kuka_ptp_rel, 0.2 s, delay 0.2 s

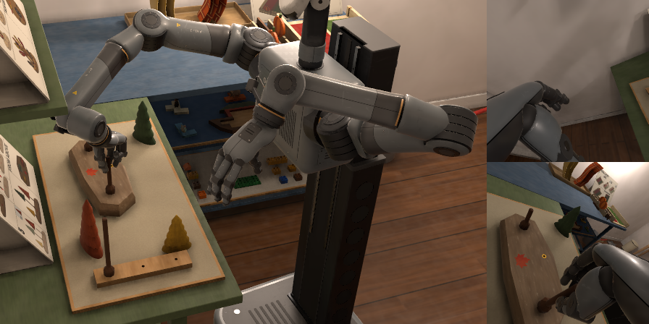R joints 96 48 -104 71 -71 106 -5, 531 -193 143, 1 0 -100, -76 -65 -1, 17, tips 17 30 123, 25 64 124, 6 64 124, -13 40 67. L joints 67 130 -29 140 109 -76 59, 416 315 417, 0 0 -100, -96 -28 0, 96, tips 17 13 122, 29 -106 123, 6 -107 125, -18 -107 121. Torso joints 627. Camera 964 1304 1297, -40 -70 -59, -89 46 5

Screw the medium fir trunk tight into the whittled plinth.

R: PTP_REL {A1 2.84, A2 4.34, A3 -0.59, A4 10.98, A5 -10.32, A6 -6.68, A7 -14.24}
L: PTP_REL {A1 -0.03, A2 -0.11, A3 0.12, A4 0.00, A5 -0.03, A6 -0.11, A7 0.10}
